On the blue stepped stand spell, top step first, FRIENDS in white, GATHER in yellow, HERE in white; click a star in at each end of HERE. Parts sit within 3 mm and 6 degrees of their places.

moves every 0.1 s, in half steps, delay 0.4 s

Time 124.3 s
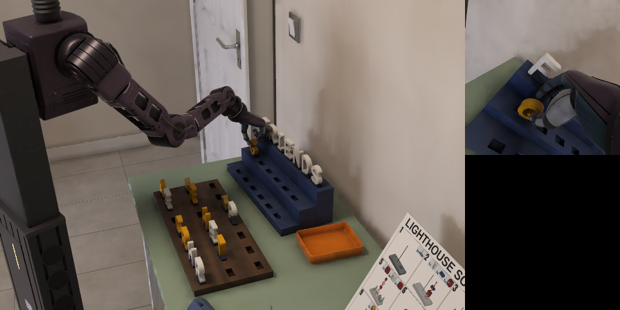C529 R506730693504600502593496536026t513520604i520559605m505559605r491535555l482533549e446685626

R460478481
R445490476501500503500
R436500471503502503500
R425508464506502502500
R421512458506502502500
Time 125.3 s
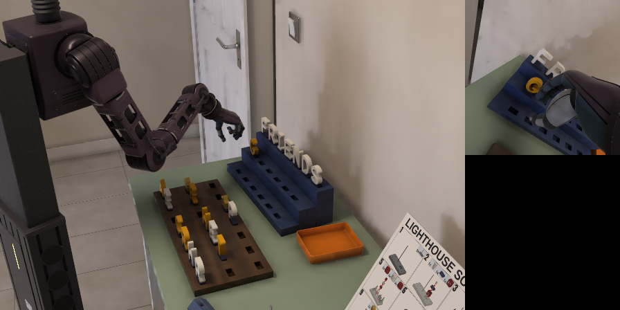C529 R484722682502600507594495535026t513520604i520559605m505559605r492534555l482532550e432696614

R416516461507502504500
R420516462508502502500
R420518460506502502500e440494439
R422518463506500502500
R427520466506500502500
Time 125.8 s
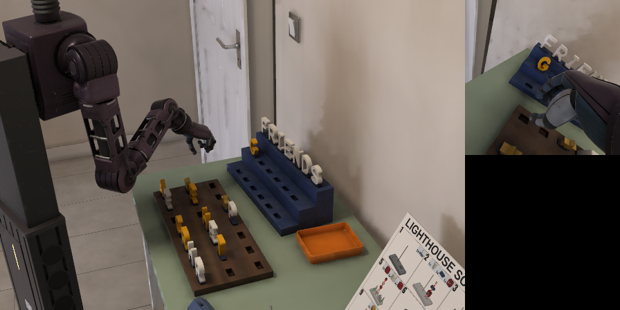C529 R462726670500599514594495533026t513520604i520559605m505559605r492534555l482532550e415701598

R434522469
R447526475502502501500
R460534481501500503500e481488467
R476542490501500503500e509496471
R491546495e529502480
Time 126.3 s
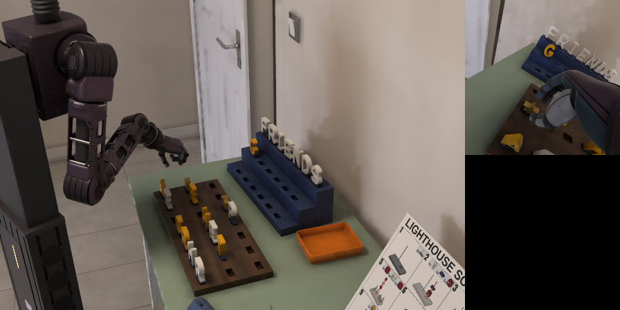C529 R442730661499598520595494532026t513520604i520559605m505559605r492534555l482532550e398699582

R498546499e538504487
R502542501e538504491
R501534503e535504494
R499524502e528504496
R499514502
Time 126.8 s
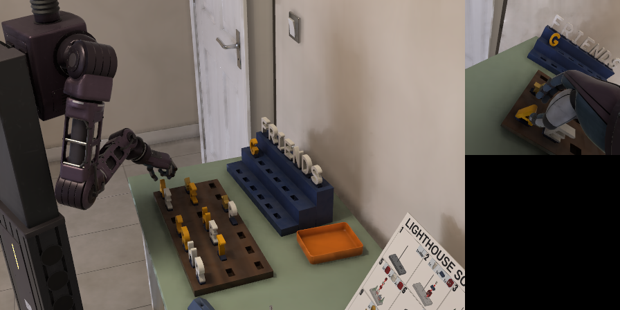C529 R435740657498598521595495531026t513520604i520559605m505559605r492534555l482532550e395697574

hold
R499502502
hold
hold
hold
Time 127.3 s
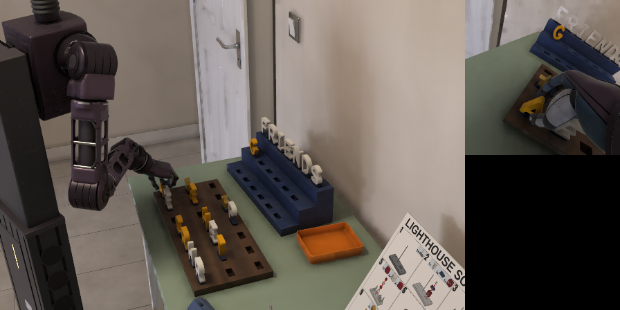C529 R435747657498598521595495531026t513520604i520559605m505559605r492534555l482532550e403698573

hold
R501502503
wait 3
R498500506
R496500507
hold
R499500504
hold
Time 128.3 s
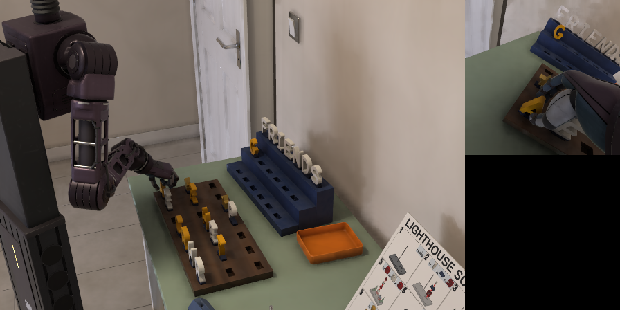C529 R435747657498598521595495531026t513520604i520559605m505559605r492534555l482532550e403698573

hold
Rt500505500i500495500m500495500
hold
Rt500505500i500495500m500495500
Rt500504500i500495500m500495500
Rt500504500i500495500m500495500
